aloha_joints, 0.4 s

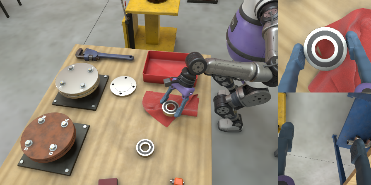R joints 119 9 -91 81 -62 98 -106, 445 6 200, 0 0 -100, 0 100 0, 100. L joints 53 84 -39 77 -116 78 39, 476 738 74, 35 39 -85, 74 -67 0, 72. Torso joints 161. Camera 455 1271 809, 17 -62 -77, -98 -20 -6
[0.930, 1.468, -0.686, 1.349, -2.028, 1.359, 0.674, 0.72, 2.071, 0.158, -1.584, 1.411, -1.090, 1.710, -1.857, 1.00, 0.161]

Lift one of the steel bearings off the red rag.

[0.834, 1.638, -0.744, 1.294, -1.911, 1.248, 0.727, 0.55, 2.071, 0.159, -1.584, 1.412, -1.090, 1.710, -1.857, 1.00, 0.161]
